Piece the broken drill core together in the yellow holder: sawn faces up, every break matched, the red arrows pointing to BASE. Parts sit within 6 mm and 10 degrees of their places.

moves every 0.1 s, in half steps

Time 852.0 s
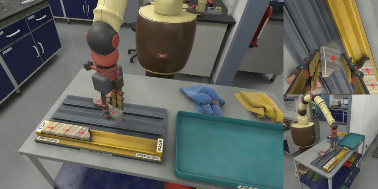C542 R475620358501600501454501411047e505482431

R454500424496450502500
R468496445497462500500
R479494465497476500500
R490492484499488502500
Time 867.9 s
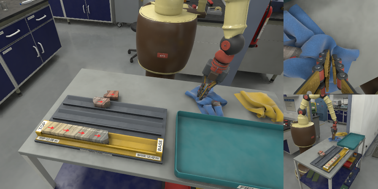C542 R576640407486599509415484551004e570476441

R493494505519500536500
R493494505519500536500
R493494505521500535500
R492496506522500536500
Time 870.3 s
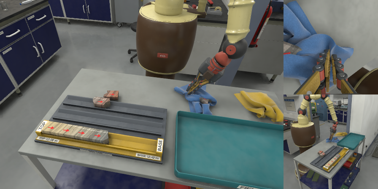C542 R564637414469593518420464547003e572479439

R477490515472500452500
R480490515476500454500
R484490510479500465500
R488492505486500476500
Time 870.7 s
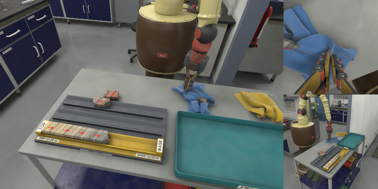C542 R560636416497600502414496551002e557467446

R493496502492500488500
R496498502
hold
hold
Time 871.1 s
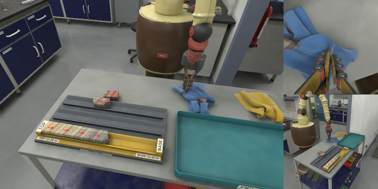C542 R560636416500600500414500551002e554466446

hold
hold
R495496503
hold
hold
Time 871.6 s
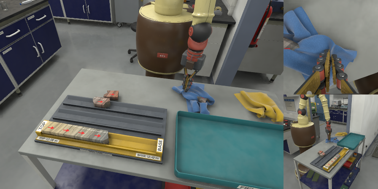C542 R559636417500600500414500551002e553466446

R499498502
hold
R499498502500500500517
hold
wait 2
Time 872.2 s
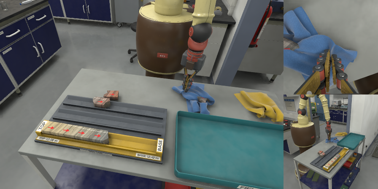C542 R559636416500600500414500551005e554466446

hold
hold
hold
hold
R499494502500500500540
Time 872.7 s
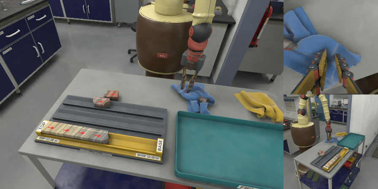C542 R559636416500600500414500551020e554466446

R499478502500500500540
R499460502500500500540
R499438494500492500540
R500430484500478500540
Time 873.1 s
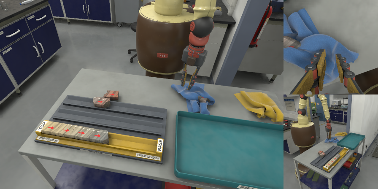C542 R559629416500600500413500549027e553461450

R505448463500454500539
R507478447501432498500
R511496436503420500500
R511498436500418500500
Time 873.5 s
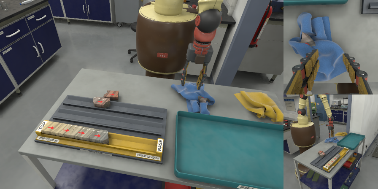C542 R561623406500600501400500508061e552459450

R511500442498420499500
R511504449498428499500
R507520459497446500500
R505536475499466502500
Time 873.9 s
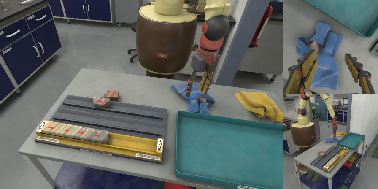C542 R563625394500600500409500458066e554463444

R501540493500484500500
R500530500
R497514503
R499502502
